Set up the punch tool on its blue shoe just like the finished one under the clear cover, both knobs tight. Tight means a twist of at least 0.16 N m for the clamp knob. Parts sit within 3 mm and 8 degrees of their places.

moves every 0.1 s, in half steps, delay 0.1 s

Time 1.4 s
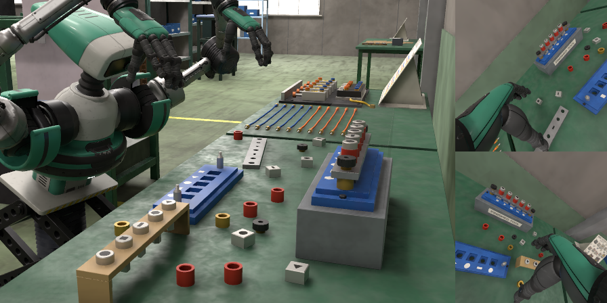C516 R465536510501600500583499444096t515488623i521606624m504606625r487607622l472604602e380538501 L511536604500600500417500555096t515512623i521394624m504394625r487393622l472396602e495540685

hold
B500497502
B500489507
B500477513
B501466519
R494500492 B502457525
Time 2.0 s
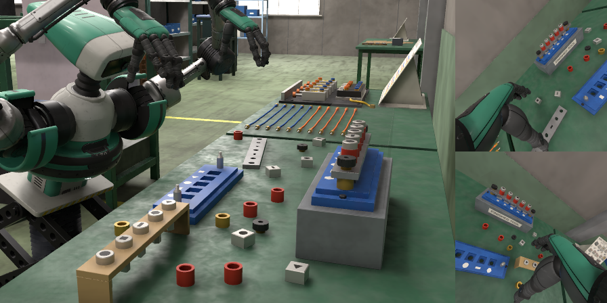C516 R465535508500600499584499446096t515488623i521606624m504606625r487607622l472604602e380538497 L509536603500600499415500553096t515512623i521394624m504394625r487393622l472396602e491540683

L497498495 B502449530
B502442534
R498500499 B502438537
B503435538
B503435538
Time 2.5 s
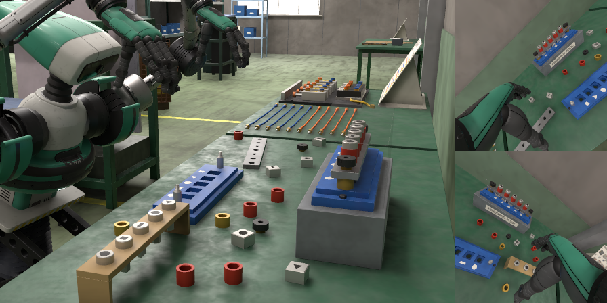C516 R464535492501600500590499457096t515488623i521606624m504606625r487607622l472604602e380538473 L495536592500600500409500542096t515512623i521394624m504394625r487393622l472396602e470540671

B503437537
B502442534
B502448531
B501456526
B501465520
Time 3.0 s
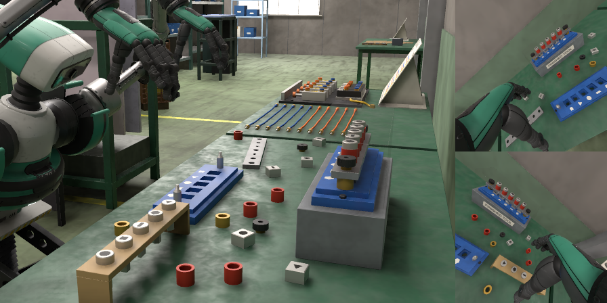C516 R464536476501600500595499469096t515488623i521606624m504606625r487607622l472604602e385538446 L483536579500600500405500530096t515512623i521394624m504394625r487393622l472396602e447540654

B501476514
B500487508
hold
hold
hold
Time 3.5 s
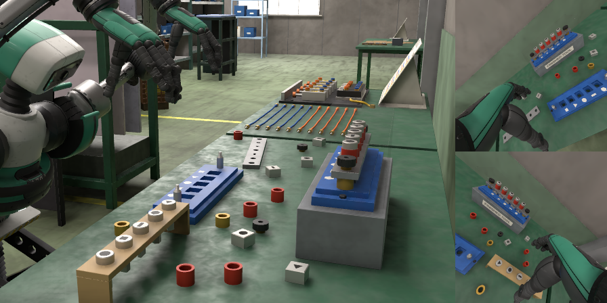C516 R465536472501600500596499472096t515488623i521606624m504606625r487607622l472604602e387538437 L480536576500600500404500527096t515512623i521394624m504394625r487393622l472396602e440540648

hold
hold
Lm500502500
Li498500500m500519499r500511501l500502501
Li496500500m500544485r500542494l502524507
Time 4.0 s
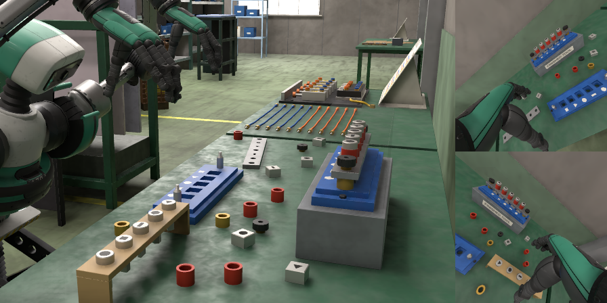C516 R465536472501600500596499472096t515488623i521606624m504606625r487607622l472604602e387538437 L480536576500600500404500527096t515512623i521394624m504395625r487393622l472396602e440540648

Li495500500m502555462r502564467l506554496
Lm502542456r503552448l507561468
Li498500500m502518468r502524456l504538454
Ll502512463
Lm500501494r500500495l500500483
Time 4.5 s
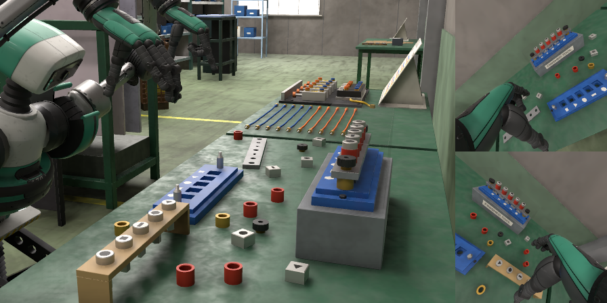C516 R465536472501600500596499472096t515488623i521606624m504606625r487607622l472604602e387538437 L480536576500600500404500527071t515512623i516396624m506456580r490460572l478462570e440540648

Lm500500496r500499495l501500495
Rm500498500 Lr500499496
Ri498500500m500481499r500489501l500498501 Ll500500499
Ri496500500m500456485r500458494l502476507 Lr500500499l500500499
Ri495500500m502444462r502436467l506446496
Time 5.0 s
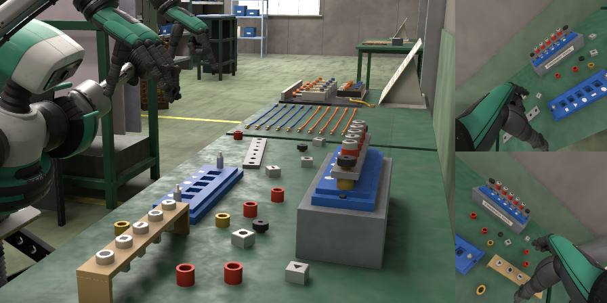C516 R465536472501600500596499472096t515488623i520606624m504595625r487600622l472603603e387538437 L480536576500600500404500527072t515512623i516394624m506456575r490460567l479461560e440540648

Rm502458456r503449447l507439468
Ri498500500m502482468r502476456l504462454
Rl502488463
Rm500499494l500500483
Rm500500496r500501495l501500494
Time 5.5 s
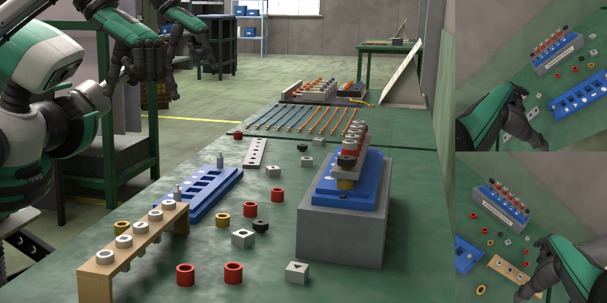C516 R465536472501600500596499472072t515488623i516605624m506544578r490539571l478539563e387538437 L480536576500600500404500527072t515512623i516394624m506456575r490460566l479461560e440540648

R500500503r500500498
R504504508506500499500r500500498
R510512516513498500500r500500499
R517520527520498501500
R523526541530498502500e508512496
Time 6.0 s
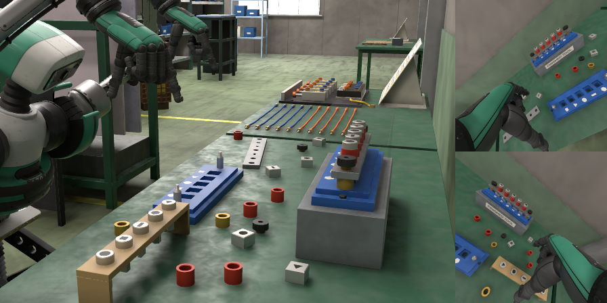C516 R467537475500600506596501473072t515488623i516605624m506544575r490540567l479539559e387539437 L480536576500600500404500527072t515512623i516394624m506456575r490460566l479461560e440540648

R529530553540498502500r500500499e509516495
R530532564551500504500e514522493
R532532574562502507500e516526493
R533528579571506512500e516530493
R532522584581510518500e519534493
